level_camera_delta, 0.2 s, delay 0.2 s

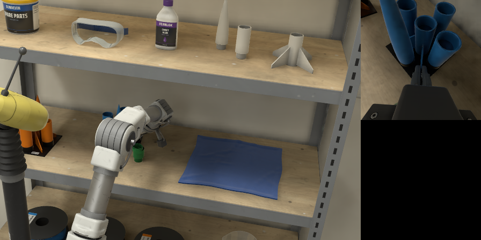R -120 900 1513, -41 77 50, 77 0 64, 2. Camera 930, 3 47 88, 100 -6 0

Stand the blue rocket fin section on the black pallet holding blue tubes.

R500503500500500500498
